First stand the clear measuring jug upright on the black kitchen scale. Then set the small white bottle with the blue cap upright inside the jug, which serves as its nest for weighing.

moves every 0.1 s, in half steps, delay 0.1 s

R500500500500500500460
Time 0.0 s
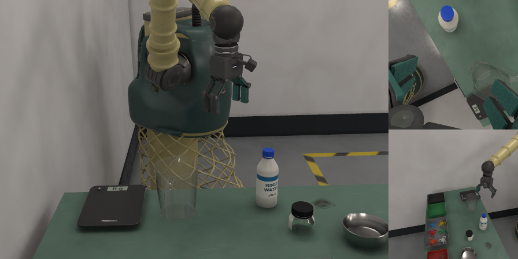C522 R519607550500600500430500428112e474511655

R498500498500502500460
R495500495500504500460
R490502490500506500462
R483504482500510500500
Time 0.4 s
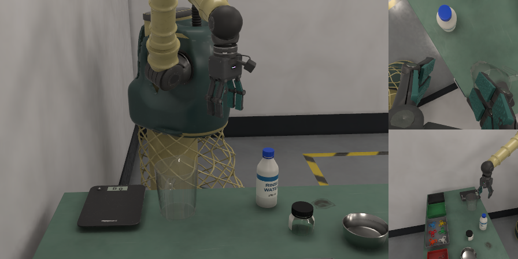C522 R519607549500600500429500430065e474511655

R475506474500516500500
R468510469500520500500
R465510462500522500500
R462510457500524500500
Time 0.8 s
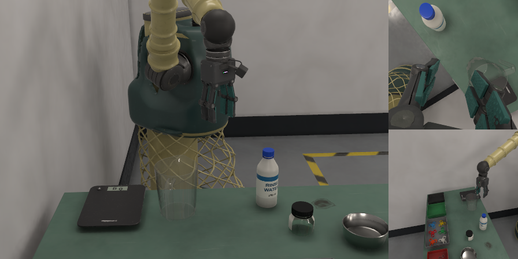C522 R512609542500600500420500441056e475514650

R459514453500526500500
R455518450498528502500
R452518447498530502500
R450516447500532500500
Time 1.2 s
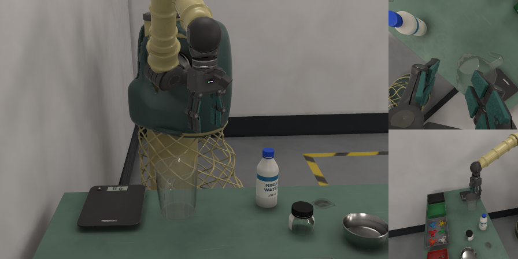C522 R504612532500600500410500456056e475517645

R448516444500532500500
R447520440498532502500
R453522443498532502500
R456524448498530500500
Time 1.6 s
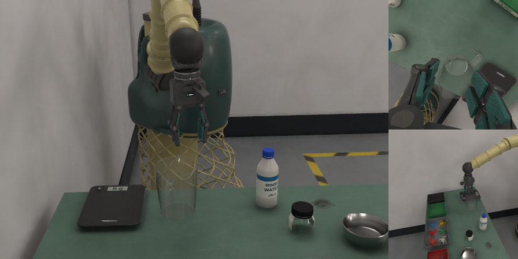C522 R491617518500600500402500482056e476526633

R458528457500528500500
R463536464500528500500
R473542472498526502500
R483546484498522502500
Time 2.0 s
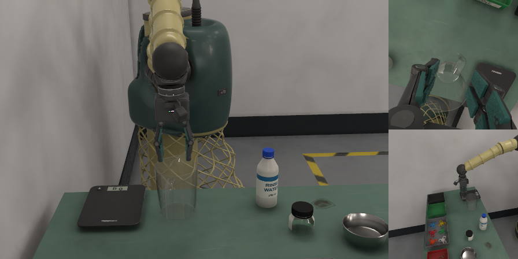C522 R483625510500600500400500502056e476533625

R489542492498520500500
R493538494498516500500
R496528497500512500500
R498518500500508500500
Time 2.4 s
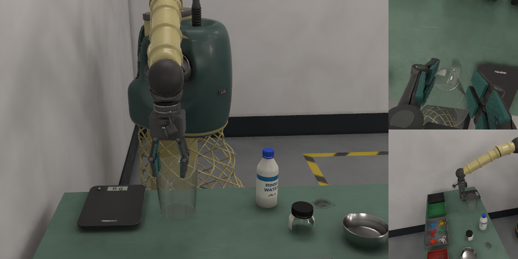C522 R481633508500600500401500515056e477536622

R500508502
R500502502
hold
hold
hold
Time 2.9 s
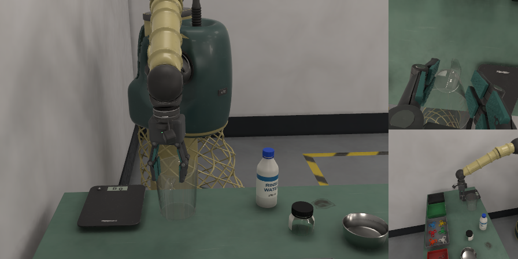C522 R481635508500600500401500516056e478537622

hold
hold
R501496504
hold
R502496502
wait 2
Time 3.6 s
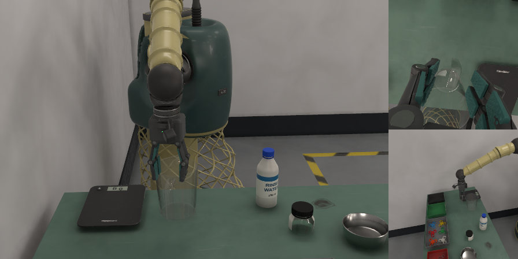C522 R481634508500600500401500516056e478536622

R500506502
R499512504
R497524504
R497532504
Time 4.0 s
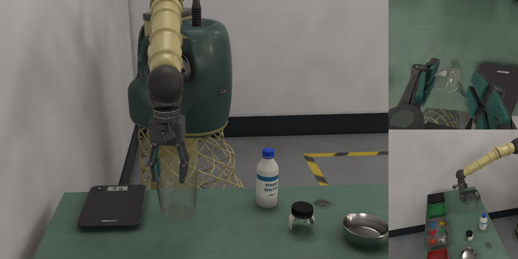C522 R481636509500600500401500516056e478537622

R495538503
R495540503
R497540504500502502500
R499538504
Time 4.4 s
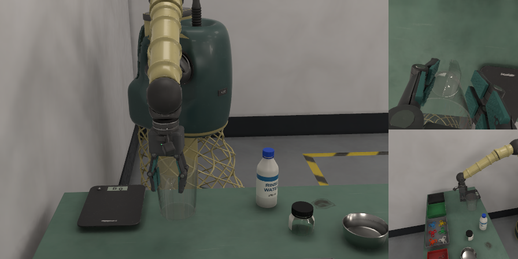C522 R480645509500600500401500516056e478540619

R502528502
R500516502
R500506502
hold
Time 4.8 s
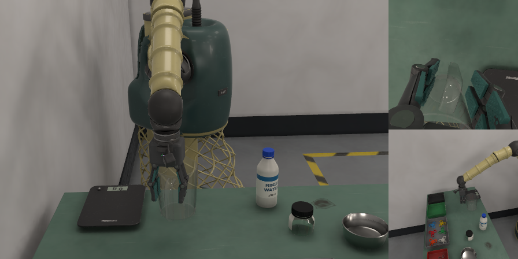C522 R480650509499600500401499517056e478541618

hold
hold
R500498502500500500460
R500498502500500500460
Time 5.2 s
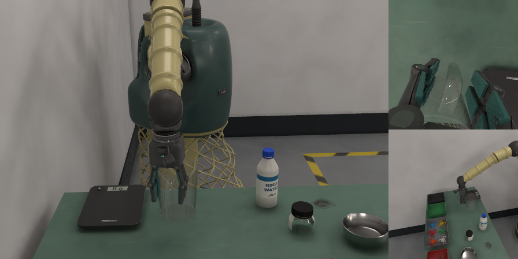C522 R480651509499600500401499517056e478541618

R500498502500500500460
R502498500500500500462
hold
hold
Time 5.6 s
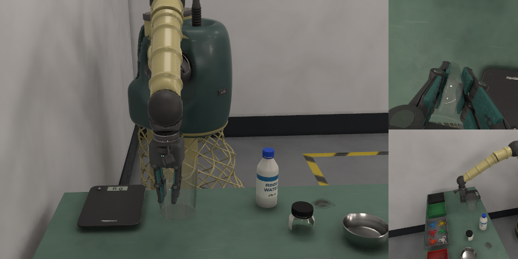C522 R480651509499600500401499517021e478541618

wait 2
R500494502
R500490502
R502480502
R502472502
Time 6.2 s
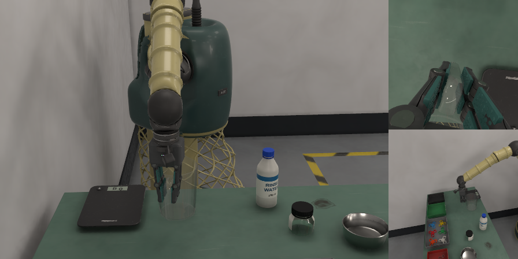C522 R480650509499600500401499517021e478541618

R502464502
R500460502
R498454502
R491452502
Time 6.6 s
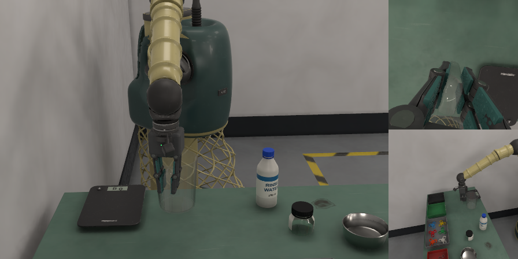C522 R480641509499600500401499517021e478538621

R477454501
R463460502
R448474504
R442486504
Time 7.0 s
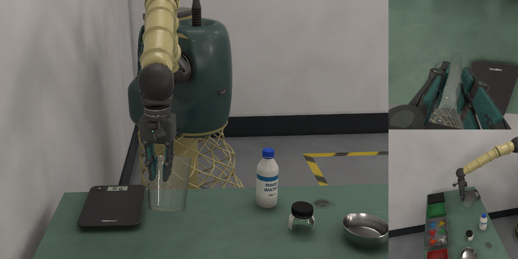C522 R474634509499600500401499517021e475535623

R438494505
R434498505
R434498505
R434496503
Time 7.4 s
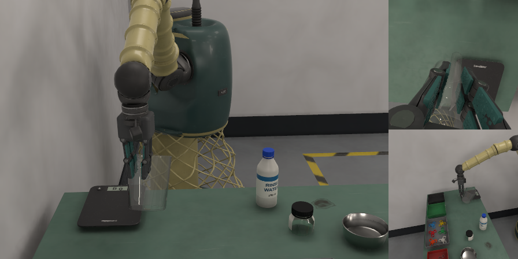C522 R458633510499600500401500517021e465534623

R436496503
R436496503
R438498505
R442498504
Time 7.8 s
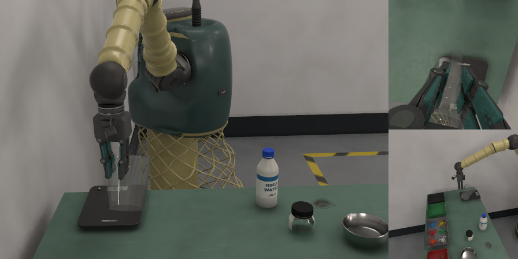C522 R444633510500600500401500517021e457535623

R448502504
R456510503
R471520502
R481530502
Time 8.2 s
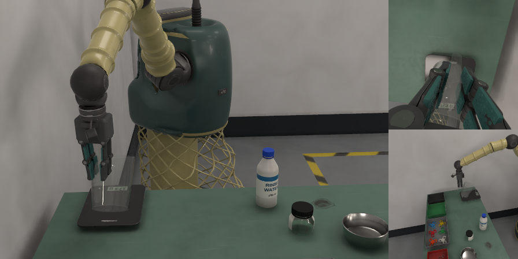C522 R436634510500600500401500517021e452536623

R491532502
R500526502
R502518502
R501512504
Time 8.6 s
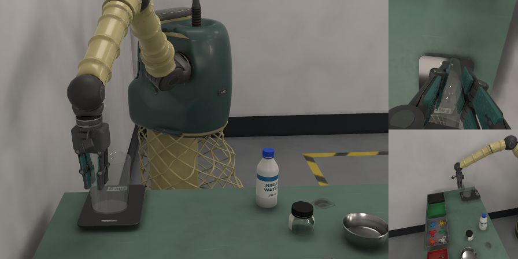C522 R434641510499600500401499517021e451538621

hold
hold
hold
R502498500500500500500
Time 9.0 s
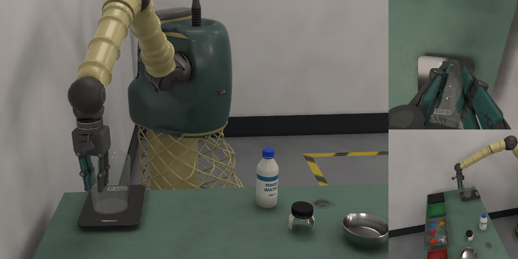C522 R434642511499600500401499517021e451538621

R500502498502500498500
R501504496504500499500
R499506494506500499500
R501506494506500499500
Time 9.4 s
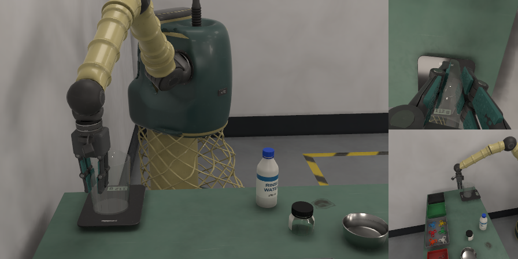C522 R434643510500600503401499517021e451541619

R501506496506500499500
R501506494506500499500
R501504496504500499500
R501504496504500499500
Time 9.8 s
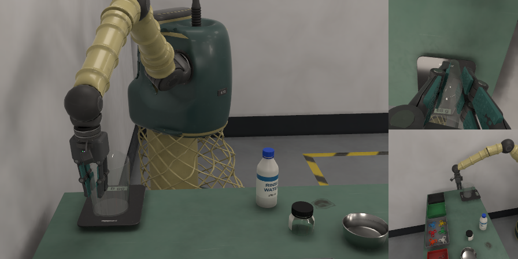C522 R434645508501600508401499517021e451544616

R501504496504500499500
hold
hold
hold
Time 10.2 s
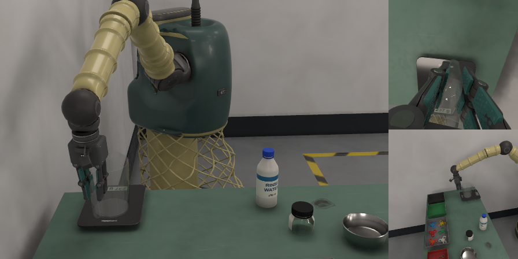C522 R433646507501599511401499517021e451547614

hold
R502498502500500500537
hold
hold
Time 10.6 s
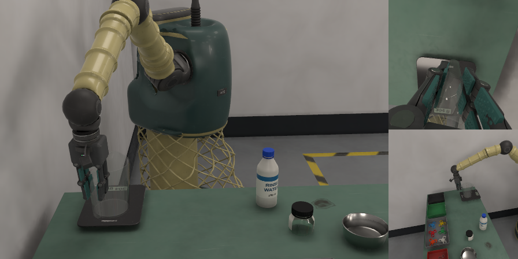C522 R433646507501599511401499517047e451546614

R502500502
hold
hold
hold
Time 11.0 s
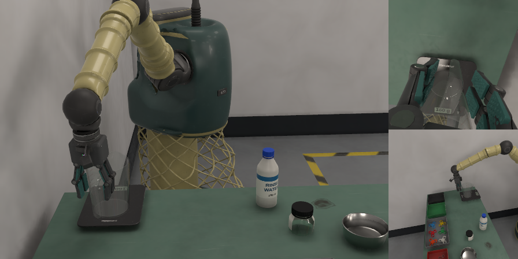C522 R434646508501599511401499517058e451546614

hold
hold
hold
R500500500
hold
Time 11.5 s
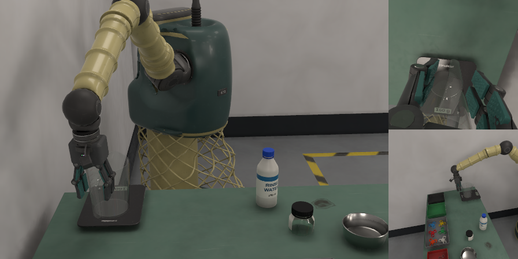C522 R433646507501599511401500517058e450547614

hold
hold
R502494502
R502490502
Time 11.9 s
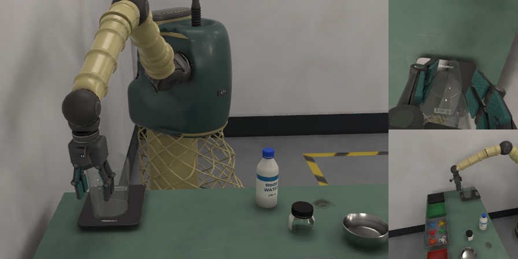C522 R433646507501599511401500517058e450547614

R502482502
R502474500
R502466498
R504458499
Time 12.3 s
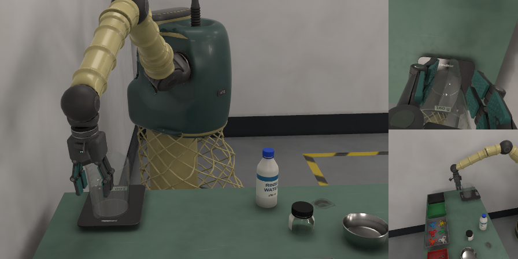C522 R433641507501599511401500517058e451545615

R504450501
R506446501
R516444503
R527444506
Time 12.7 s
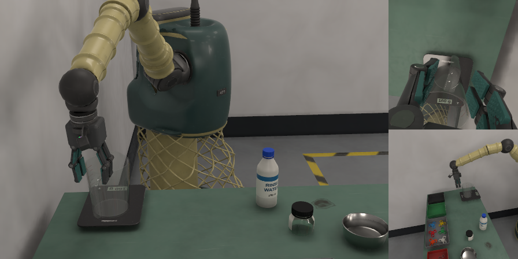C522 R434632506501599511401500517058e451543617

R544450513498500500500
R557460520
R569468523498500502500
R573480523498500502500
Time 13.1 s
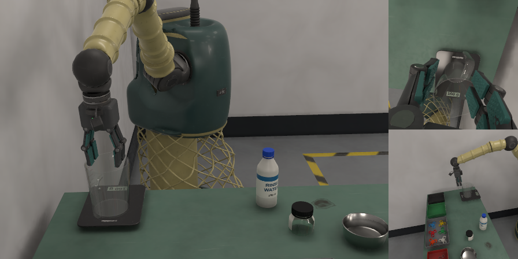C522 R444622509502600510401500517058e456537621

R579488525496498501500
R581492525
R581496523498500500500
R583502523
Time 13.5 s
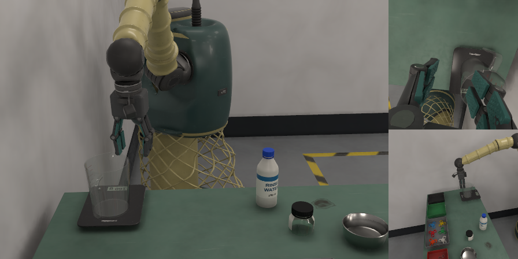C522 R464619515500600506401499516058e467530627

R585504524498500498500
R592496529496500499500
R595490532
R593490532496500499500
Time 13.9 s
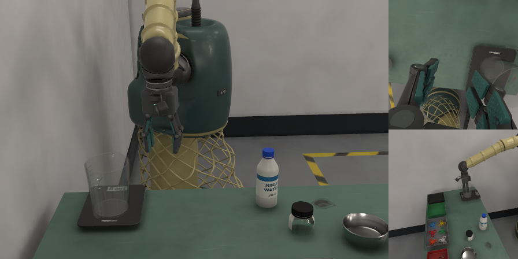C522 R483619521501600505401500516058e478526633

R590494529
R588496527498500500500
R588496527498500500500
R588496527496500499500
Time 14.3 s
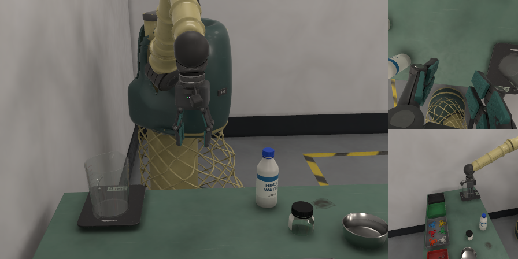C522 R502618526500600503401500516058e488523639

R586496528
R582500527498500500500
R581502525498500502500
R579502525
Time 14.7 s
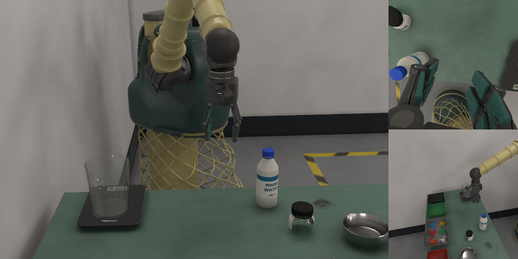C522 R518618531500600501401500517058e496522643

R575502524498500500500
R571504521
R568504518
R564502517
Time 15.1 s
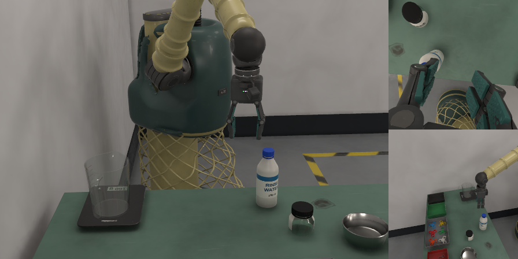C522 R534619536500600499401500516058e505523647

R558504516
R552508515
R541518511
R527524508
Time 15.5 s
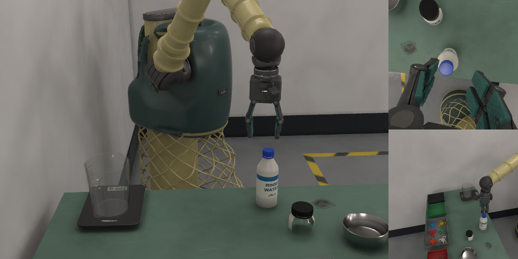C522 R545621539500600499401500517058e512524649

R513526505
R505522503
R502516500
R500510500
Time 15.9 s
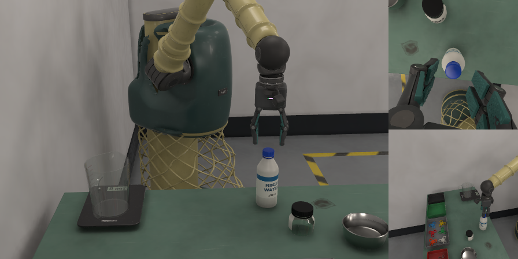C522 R548626540500600500401500517058e515526648

hold
hold
hold
hold
R500506500
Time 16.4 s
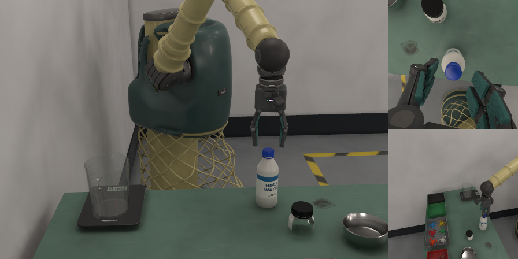C522 R548627540500600500401500516058e515526648

R500514500
R500524502
R500530502
R500532500
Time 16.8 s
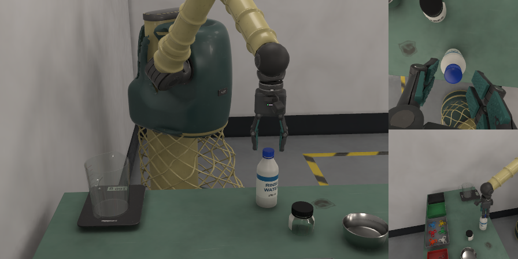C522 R548632540500600500401500517058e515527646

R501532496
R500526498
R500518500
hold
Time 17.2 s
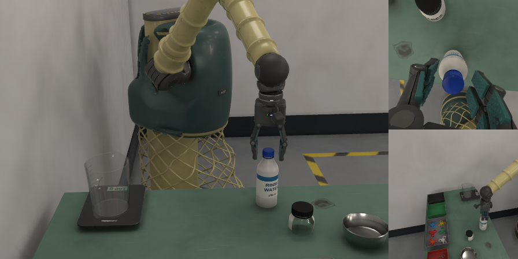C522 R548637539500600500401500517058e516529645

hold
hold
hold
R500500500500500500460
R502500500500500500460
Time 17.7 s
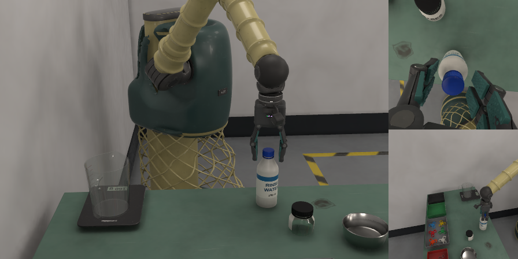C522 R548638539500600500401500516058e516529644

R502500500500500500460
R500498502500500500467
hold
hold
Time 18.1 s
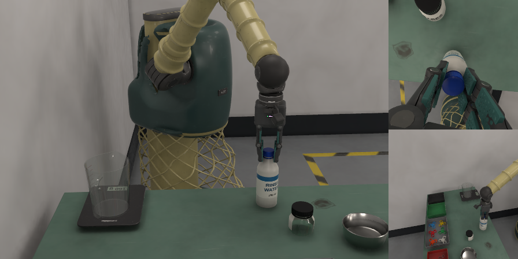C522 R548638539500600500401500516028e516529644

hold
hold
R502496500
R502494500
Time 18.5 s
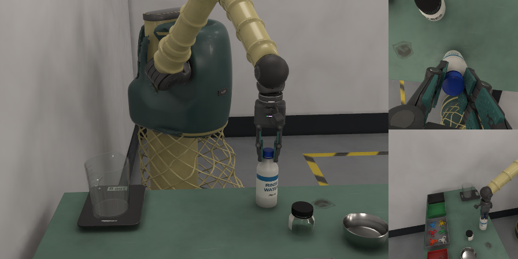C522 R548638539500600500401500516028e516529644

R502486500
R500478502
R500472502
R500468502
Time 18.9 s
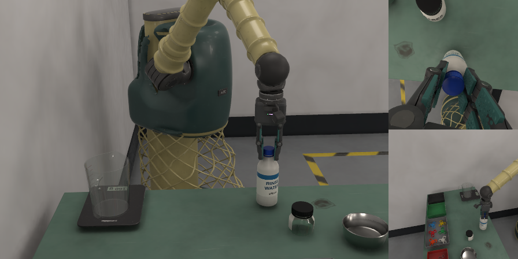C522 R548635539500600500401500517029e515528645

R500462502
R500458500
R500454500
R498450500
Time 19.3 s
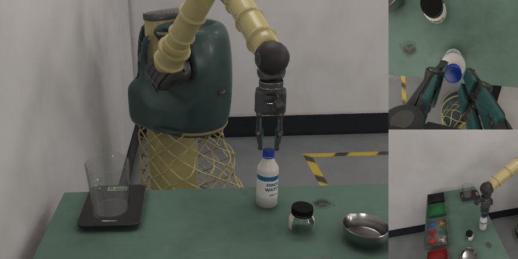C522 R548628539500600499401500517030e515527647

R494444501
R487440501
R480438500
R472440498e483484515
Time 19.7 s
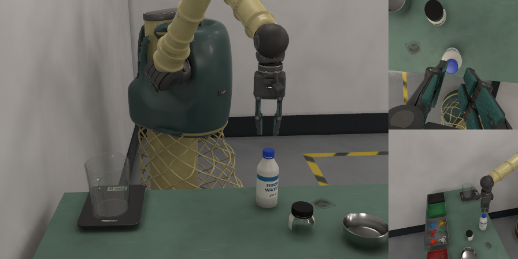C522 R546614539500600499401500516022e511523650

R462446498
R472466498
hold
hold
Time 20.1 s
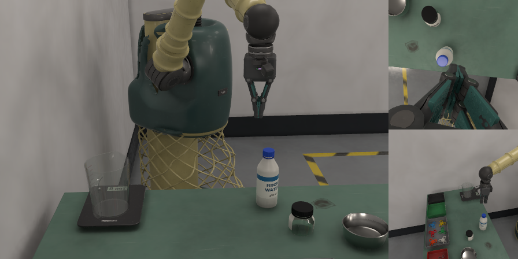C522 R540605539500600499401500516000e508520652

R504504501500500500540
R505506503500500500540
R511512504500500500540
R518522502500500500540
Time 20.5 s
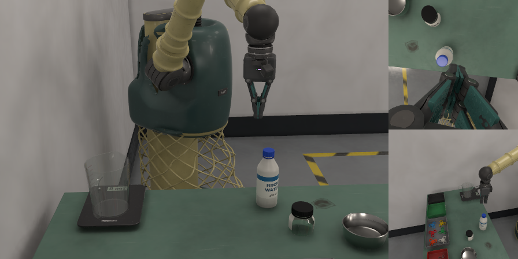C522 R540606539500600500401500516000e508521652

R520530502500500500540
R520536502500500500540
R522540504500500500540
R520546504500500500523
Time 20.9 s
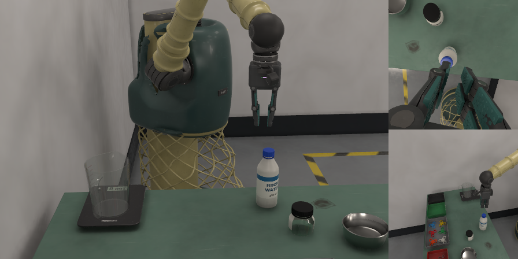C522 R544612539500600500401500517035e511522651

R516552503
R512554502
R508552502
R504550501
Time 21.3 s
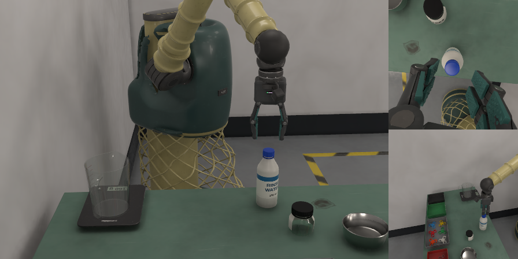C522 R548624540500600500401500517057e515526648

R502548498
R500544500
R500538500
R500530502
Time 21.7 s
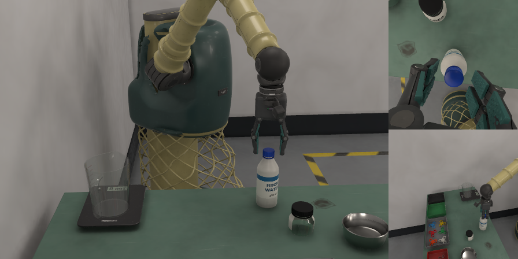C522 R548635540500600500401500517057e516529645

R500520500
R498512500
hold
hold
